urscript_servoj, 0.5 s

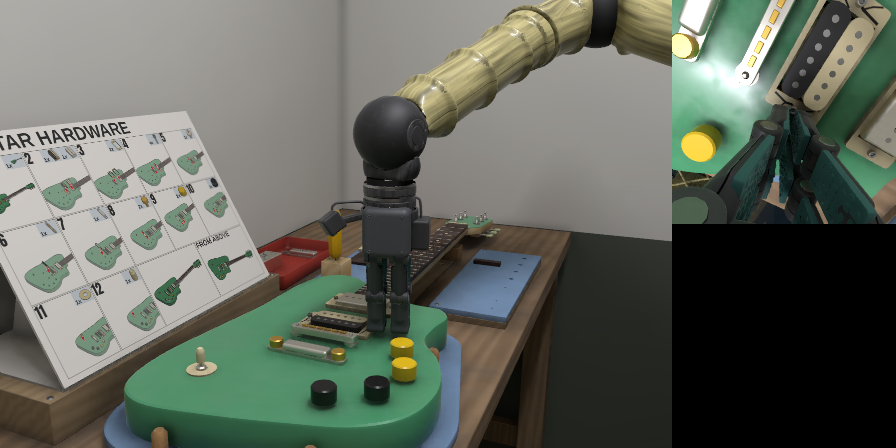R joints 115 45 57 116 -79 -70 -123, 659 -176 68, -1 0 -100, 13 -99 0, 5. Torso joints 636. Base. Camera 469 568 379, 32 -92 -24, -94 -33 0
servoj([2.0109, 0.7853, 0.9959, 2.0248, -1.3833, -1.2188, -2.1554])
rq_move(244)
set_torso([0.636])
set_base([0.000, 0.000, 0.0000])

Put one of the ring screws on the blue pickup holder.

servoj([2.0102, 0.7857, 0.9939, 2.0243, -1.3918, -1.2099, -2.1538])
rq_move(209)
set_base([0.000, 0.000, -0.0002])
